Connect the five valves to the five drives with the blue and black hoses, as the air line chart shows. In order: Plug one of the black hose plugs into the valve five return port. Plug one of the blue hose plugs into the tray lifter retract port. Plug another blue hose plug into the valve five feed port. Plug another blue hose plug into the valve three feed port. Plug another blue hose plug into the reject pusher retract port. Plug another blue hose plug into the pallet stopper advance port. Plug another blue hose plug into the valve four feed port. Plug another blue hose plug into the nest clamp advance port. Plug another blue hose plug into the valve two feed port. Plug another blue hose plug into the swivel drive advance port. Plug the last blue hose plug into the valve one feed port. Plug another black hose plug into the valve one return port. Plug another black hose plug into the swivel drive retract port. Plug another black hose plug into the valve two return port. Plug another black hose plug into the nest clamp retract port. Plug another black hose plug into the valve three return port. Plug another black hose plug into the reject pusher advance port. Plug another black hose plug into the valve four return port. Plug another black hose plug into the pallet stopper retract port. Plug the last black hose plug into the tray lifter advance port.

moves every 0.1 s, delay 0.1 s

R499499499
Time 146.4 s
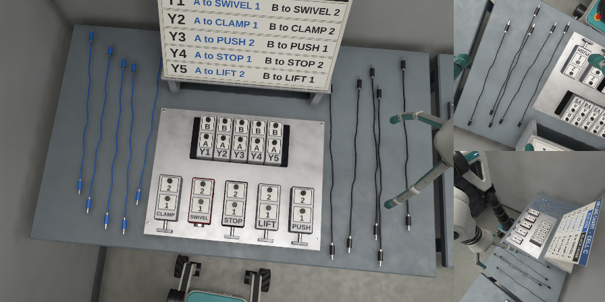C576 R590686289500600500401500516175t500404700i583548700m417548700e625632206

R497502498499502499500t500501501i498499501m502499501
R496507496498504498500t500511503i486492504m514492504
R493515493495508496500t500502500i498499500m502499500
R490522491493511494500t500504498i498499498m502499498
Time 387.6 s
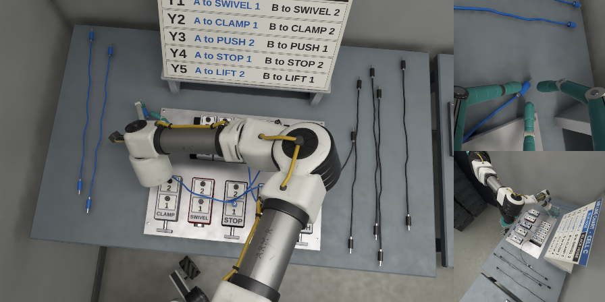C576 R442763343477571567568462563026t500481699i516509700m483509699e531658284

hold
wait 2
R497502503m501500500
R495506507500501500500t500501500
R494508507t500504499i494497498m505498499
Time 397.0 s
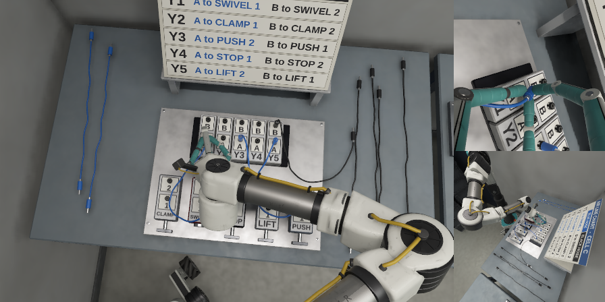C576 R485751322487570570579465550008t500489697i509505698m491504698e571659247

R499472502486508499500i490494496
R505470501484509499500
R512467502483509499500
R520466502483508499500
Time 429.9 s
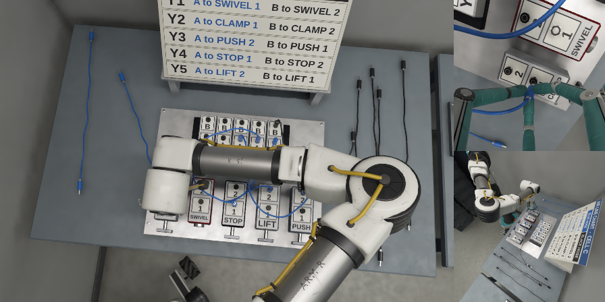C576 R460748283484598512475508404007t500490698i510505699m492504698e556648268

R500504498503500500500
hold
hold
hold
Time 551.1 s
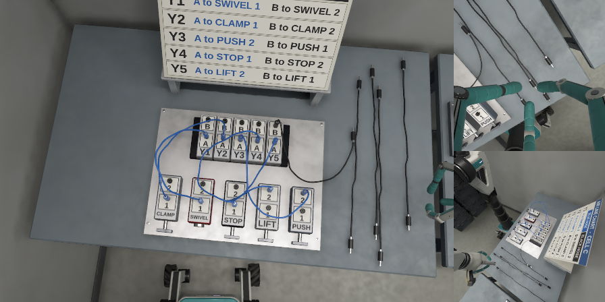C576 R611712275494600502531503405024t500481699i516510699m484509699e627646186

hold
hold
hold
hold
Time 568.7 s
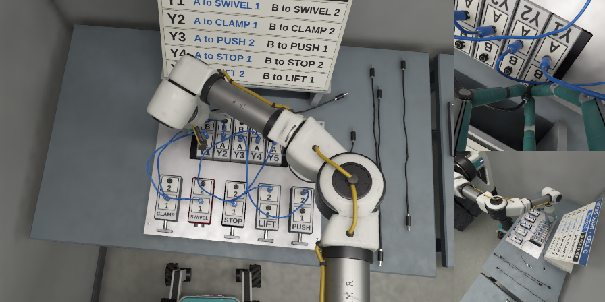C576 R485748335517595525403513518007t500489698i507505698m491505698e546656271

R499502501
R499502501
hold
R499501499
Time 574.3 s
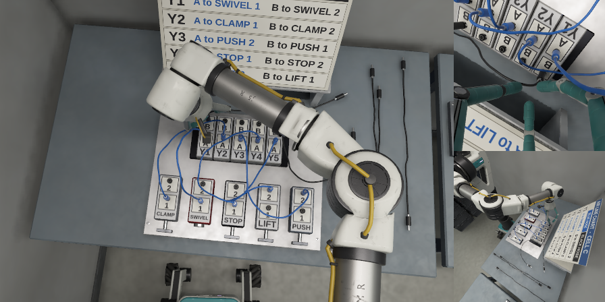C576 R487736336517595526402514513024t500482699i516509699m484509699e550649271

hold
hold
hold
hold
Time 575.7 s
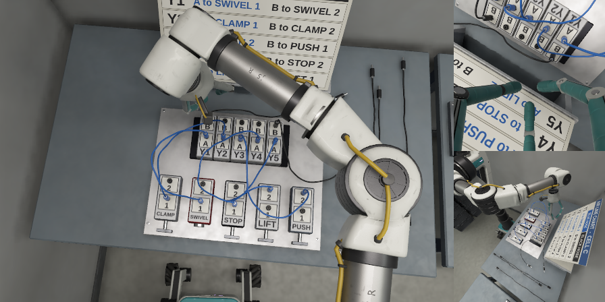C576 R489713339517595527402514512026t500481699i517510699m483510699e551637271

R505489499
hold
hold
hold
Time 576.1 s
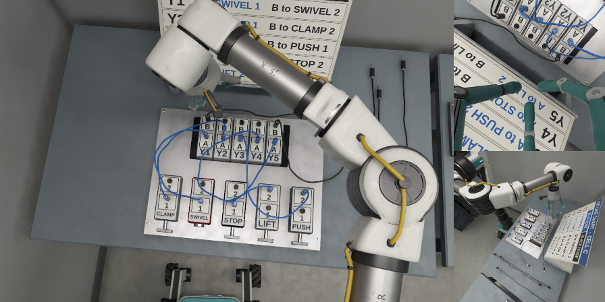C576 R492708340516595527401515505026t500481699i517510699m483510699e554635270

hold
hold
R509500496500492498500
R520500494499485497500
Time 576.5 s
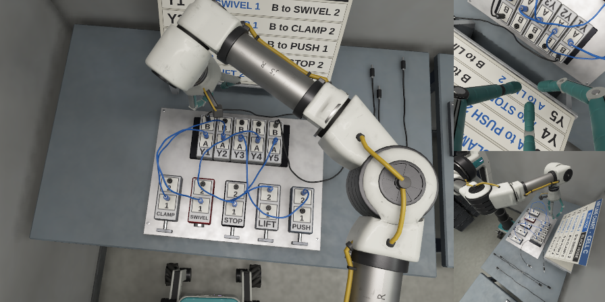C576 R492708340516595527401515505026t500481699i517510699m483510699e554635270

R529500493499479497500
R532499492498478497500t500499500
R532500493498477497500
R531501493498477496500
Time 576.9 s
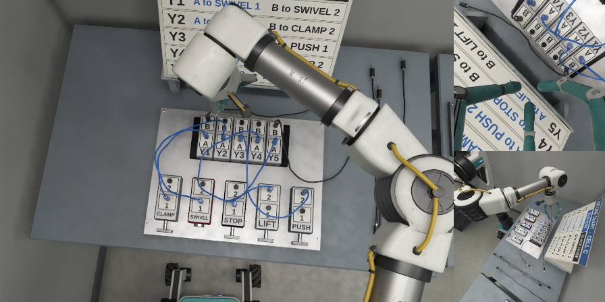C576 R501708338513595529403519482026t500480699i517510699m483510699e564635267

R530501494498477496500
R530501494498478496500
R529501494498478497500
R529501493498477497500m499501500
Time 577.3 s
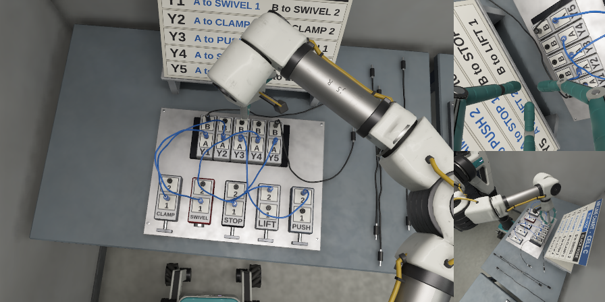C576 R512709336509595530413522456027t500480699i517510699m483510699e575635262

R529501492499477497500
R529501492499477496500
R530500493499478496500
R530500494498478496500
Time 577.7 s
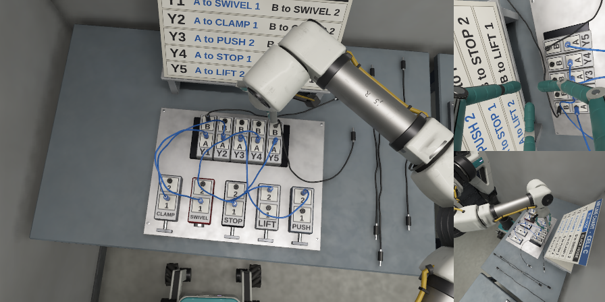C576 R522710334504595530429524434027t500480699i517510699m482511700e586637256

R530500494498477497500
R530501494498477497500t500499500i501501500
R531501493498477496500
R531501493498477496500
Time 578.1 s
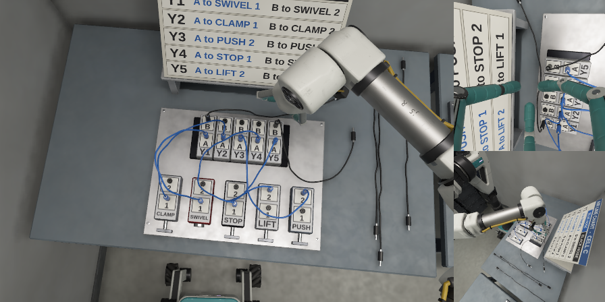C576 R532710332500596529450525417028t500479700i518510699m482511700e594638249

R530502494498477496500e519502481
R532504497499478497500t500499500i501500500m499500500
R535510501499479497500
R538516506499479497500
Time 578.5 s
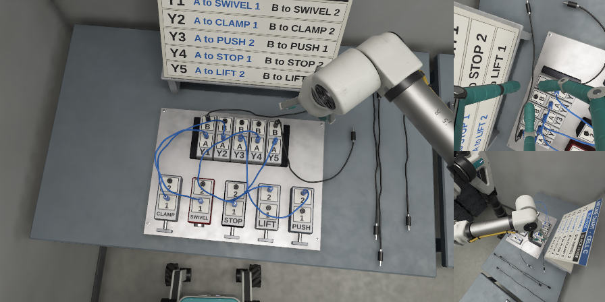C576 R543712331497596526475525406030t500478700i519511699m482511700e601639243

R541523510498479497500
R543526514498479497500m499501500
R544529515499480497500
R545530515499480496500
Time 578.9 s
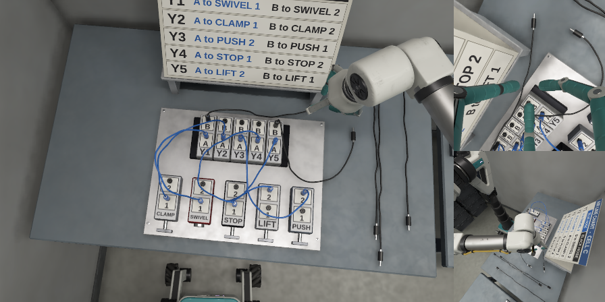C576 R557720335494597523499523403031t500478700i519511699m481511700e605643240

R545530513499480496500
R545529513499480496500t500499500i501501500
R543529514500480497500
R540530515500481497500
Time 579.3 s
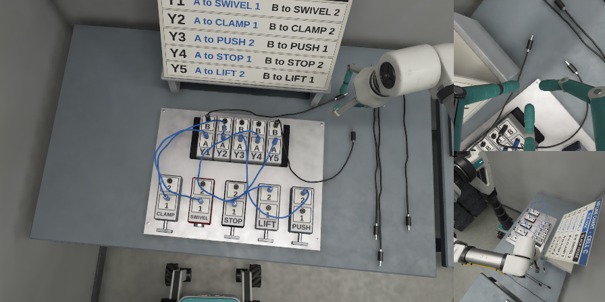C576 R573731339492598519523521405032t500477700i520511700m480511700e604649240

R531533517500485497500
R520536520500489498500
R506540525
R498543527
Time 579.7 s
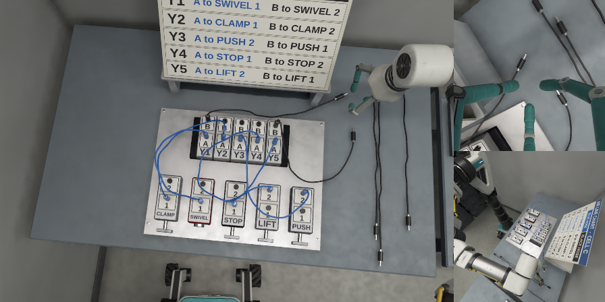C576 R583743346491598517539519410033t500477700i520512700m480511700e600655244

R493543524501499499500
R492539518
R493532511e467520517
R494523506
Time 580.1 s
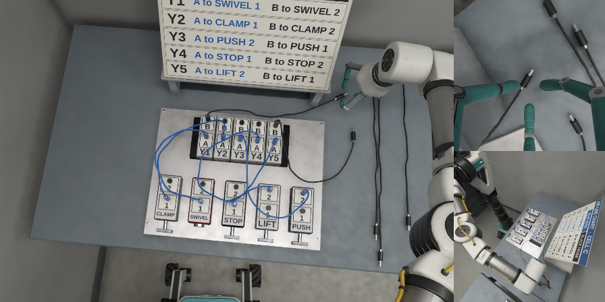C576 R582757354491598517541519411033t500477700i520512700m480511700e588664253

R495513502
hold
hold
hold
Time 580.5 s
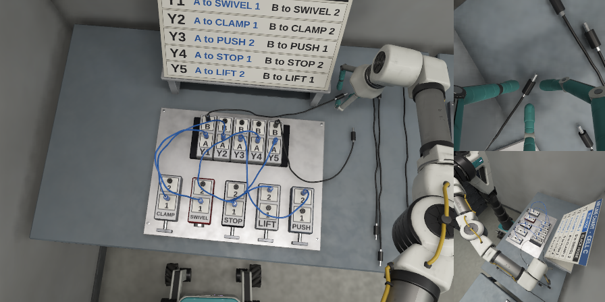C576 R581762356491598518541519411033t500477700i520512700m480511700e582668256

R499498498
hold
R499501499500499500500
R498507499500498500500
R498511499t500503499i497498499m503498499
R497512499t500506498i493496498m507496498
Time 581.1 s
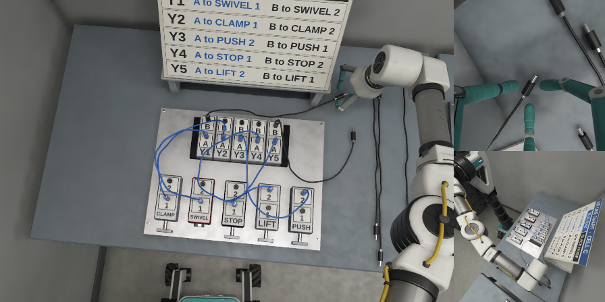C576 R581763356491598517542519411033t500477700i520512700m480511700e581668256

R498509499500499499500t500504500i496498500m504498500
R498504500t500502501i498499501m502498501
R497500500t500502501i499499501
Rt500503499i496498499m504498499
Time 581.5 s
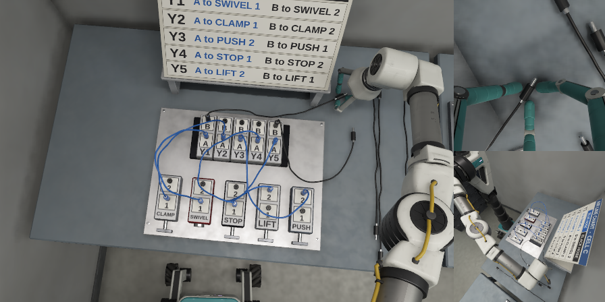C576 R581767356491598517543519412022t500482699i515509699m486508699e577671258

R499499497t500505498i493496498m507496498
R500499494500499500500t500504499i494496498m507496498
R501498489500497500500
R501497484500496500500t500504499
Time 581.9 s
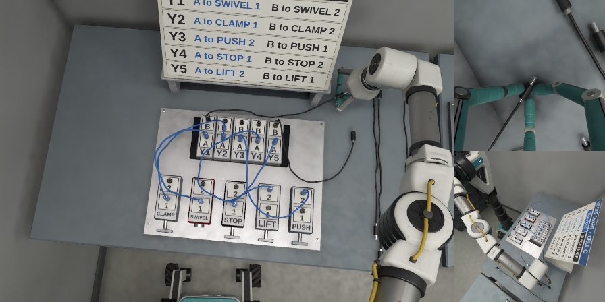C576 R580768356492598517543519412012t500485698i509506698m491506698e577671258

R502497481500495500500t500504499i499499500m501499500
R503498480500494500500t500502500i500500501m499500501
R503498480500494500500t500501500i501500501
R503498481500494500500i502500500m498500500
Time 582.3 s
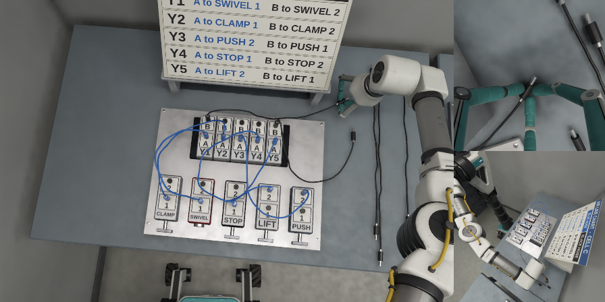C576 R581767351491598517548519415011t500485699i509506698m492506698e586670253

R502498481500495501500t500501500i502500500m498500500
R502498482500495501500t500500501i503500500
R501498484500496500500i502500501m498500501
R501498488500496500500
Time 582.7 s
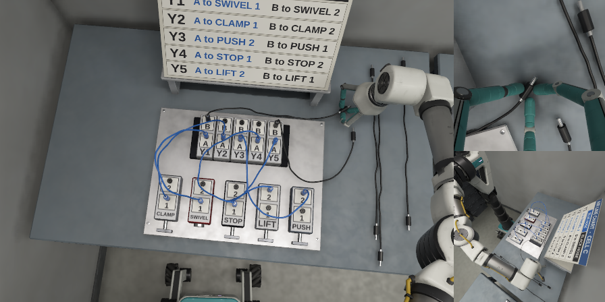C576 R583767345489598516554519418014t500485699i511507698m490506698e593669247

R500499492t500500499
R500499495t500502499i499499500m501500500
hold
hold
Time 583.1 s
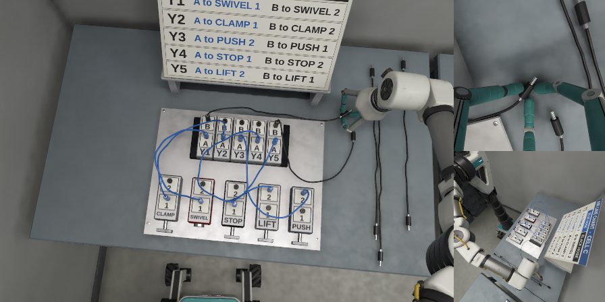C576 R583767342489598516556519420015t500484699i512507699m489506699e596668245

Rt500501500
hold
hold
Rt500499500i501500500m498501500
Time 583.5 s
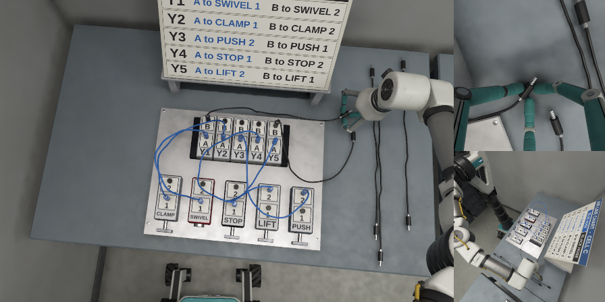C576 R583767342489598516556519420014t500485699i511507699m489506699e596668245

R498497499t500497500i504502500m495502500
R498491499t500496500i506503500m494503500
R498486499t500497500i506503500m495503500
R498486497501499497500t500498500i503501500
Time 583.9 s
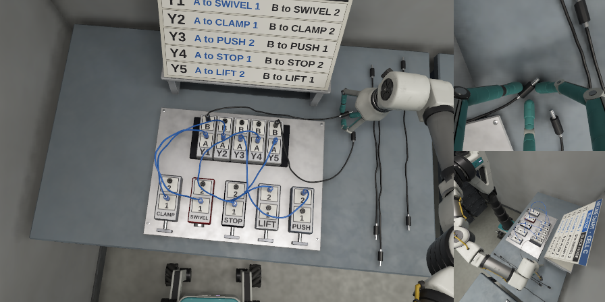C576 R583767342489598516556519420022t500481699i515509699m485508699e596668245

R497489494502497493500
R496492492503495488500i499500500
R495493490504493485500
R494493490505492482500t500501500
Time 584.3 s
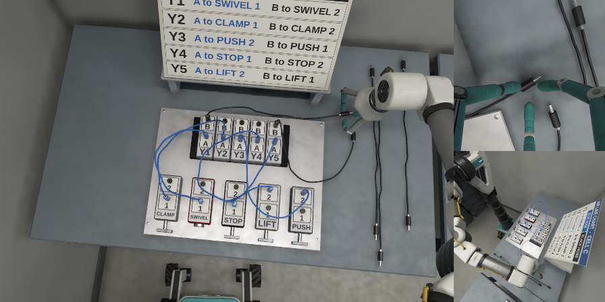C576 R583763341495598517560517422028t500480699i518510699m482510699e598664243

R494494489505492481500
R493494490505492481500t500505499i495497499m505497499
R493496493505492481500t500501500i500499500m501499500
R493498496505491481500t500499500
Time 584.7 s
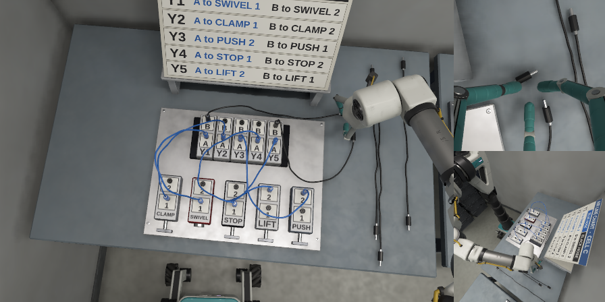C576 R583762338514596524569508429024t500482699i516509699m484510699e601659242

R493499498505491481500i502501501m498501501
R493500501505492481500e488494513
R493501502505492481500
R493502502505492481500
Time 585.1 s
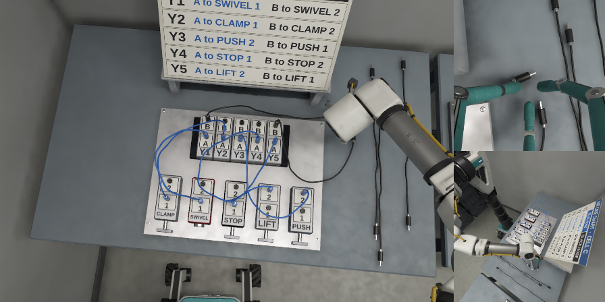C576 R582761338531589532577496436025t500481699i517509700m483509700e599656245

R493502502505492481500
R493502502505492482500
R494503502505493484500
R495502502504495488500
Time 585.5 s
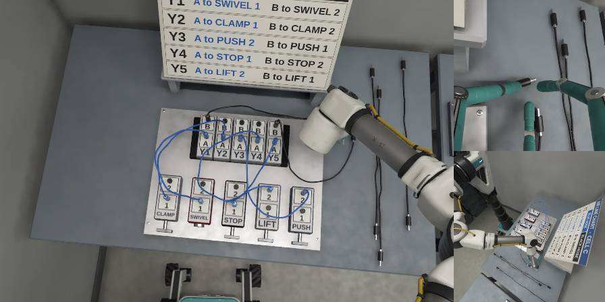C576 R581762340546579541580482443025t500481699i517509700m483509700e593656250

R496502501503496491500
hold
R499500499501499497500
hold
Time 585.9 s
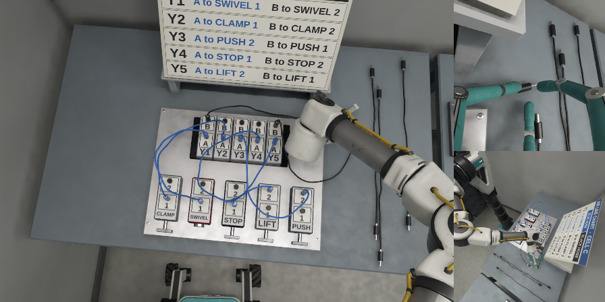C576 R580762341553571547581475447025t500481699i517509700m483509700e589657253

R499499499
hold
hold
R502501506501500498500t500499500i501501500
R505504511502500495500
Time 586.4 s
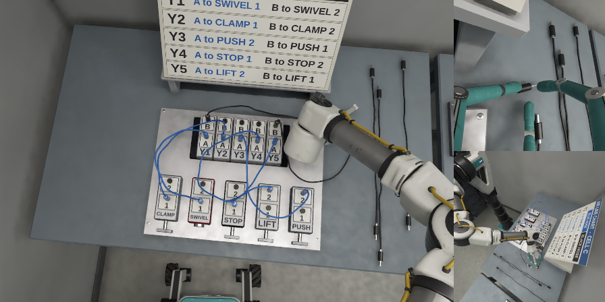C576 R581763341553570547581474447025t500481699i517509700m483509700e589657253

R505507510502500494500
R503507506503500493500t500501500i499500500
R500507501
R499506499t500502500i498499500m502499500
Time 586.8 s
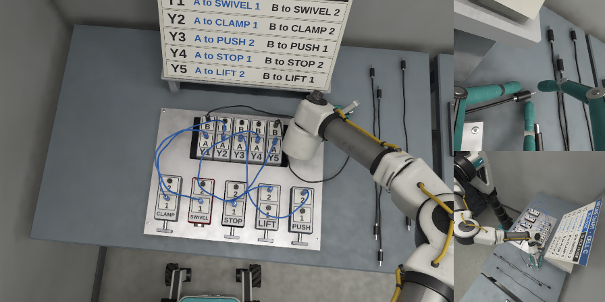C576 R582765345557566548579471446027t500480699i517510700m483509700e585660255

R499505499t500503499i496497498m505497498
R498505499t500504499i493496498m507496498
R498504498t500503500i498499500m501499500
R498503498t500502500i498499500m502498500
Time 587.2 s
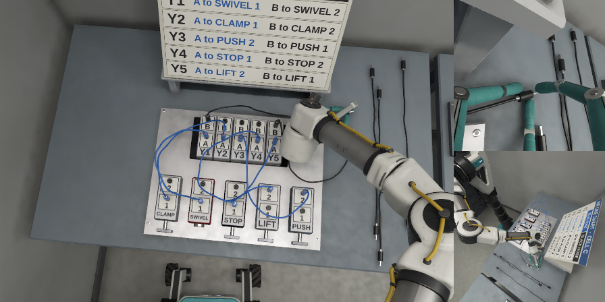C576 R583767345559564549578470446017t500484698i513507698m488507698e584662256

hold
R499502498t500502500i496497499m503495499
Rt500503500i496497499m503495499
Ri496498499m504495499
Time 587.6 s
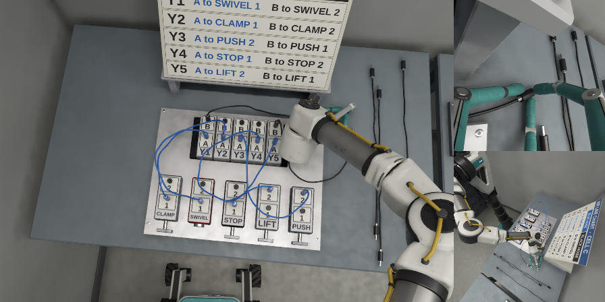C576 R582767345559564550578470446012t500486698i510506698m491508698e583662256

Rt500503499i497499499m504494498
Rt500504499m505494498
hold
hold
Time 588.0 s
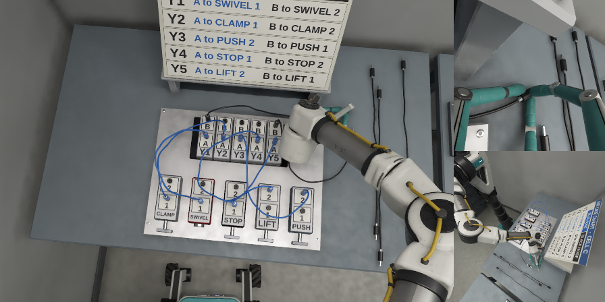C576 R582767345559564550578470446008t500487698i506504697m491507698e583662256

hold
R500499497
R500497497
R500493498
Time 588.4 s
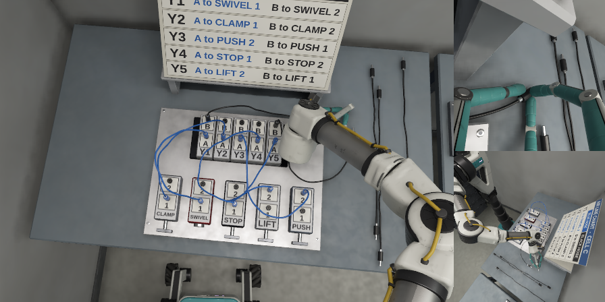C576 R582767345559564550578470446008t500487698i506504697m492507698e583662256

R500489498
R498483495497501499500t500503500i501500501m502494499
R495479489495502499500
R491472483493504498500t500503499
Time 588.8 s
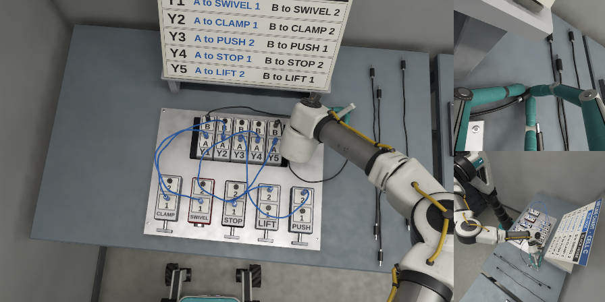C576 R582764344559565548578469446009t500486699i507504698m491507699e584660256

R487465478493507498500
R484460477495510499500e497479504
R481460476497512499500
R480460478499513500500
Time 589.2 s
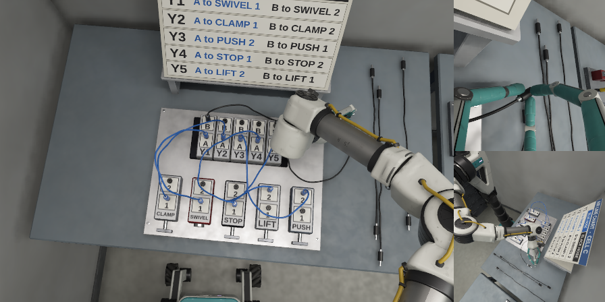C576 R579753336564567538573464442009t500486699i507504698m491506699e585654256

R479460478499514500500
R479462480499515500500
R479464481499516499500
R478468483500518499500
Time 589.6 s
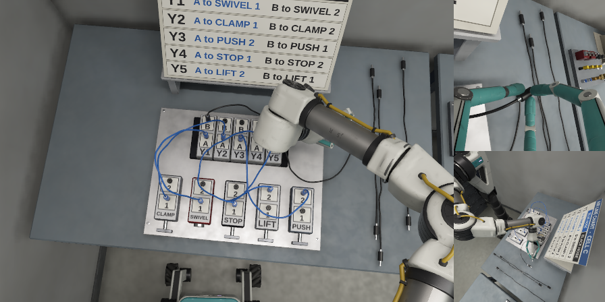C576 R572740329569567527563464431009t500486699i507504698m491506699e583648258

R477471485500519499500
R476472485500520500500e477493513
R475472485500520500500e473486514
R475472485500520500500e471478513
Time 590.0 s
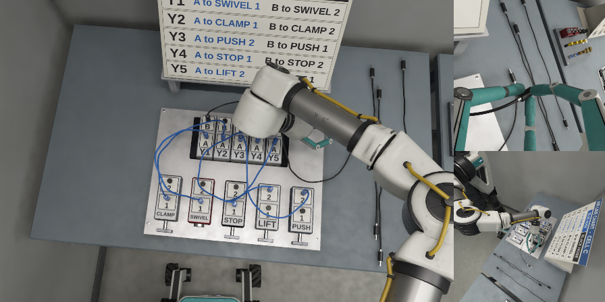C576 R565730322573567511546463419009t500486699i507504698m491506699e576646262

R476471485500520500500e469475512
R476473485499520500500e470477511
R477479485499520500500e471484509
R477483487500520500500e472488508
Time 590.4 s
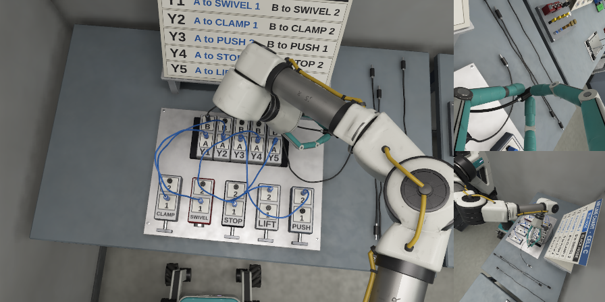C576 R557722316574567494526463411009t500486699i507504698m491506699e566638266

R478489487500520500500e473494508
R479489488500520500500e475496507
R479489488500520500500
R478491488500520500500e480502506
